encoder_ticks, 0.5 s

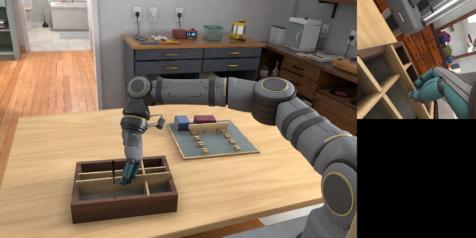R joints 8 79 79 70 -33 85 -124, 397 313 61, 1 34 -94, -99 12 3, 0, tips 13 33 105, 18 46 105, 4 46 105. Torso joints 481. Base. Camera -178 414 503, 84 -33 -43, -34 -94 6
2143,2947,2946,2850,1675,3014,640,0,13,33,105,18,46,105,4,46,105,481,0,0,2048

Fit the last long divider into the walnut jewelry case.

2146,2946,2945,2861,1675,3007,643,0,14,46,100,17,37,101,4,41,102,481,0,0,2048
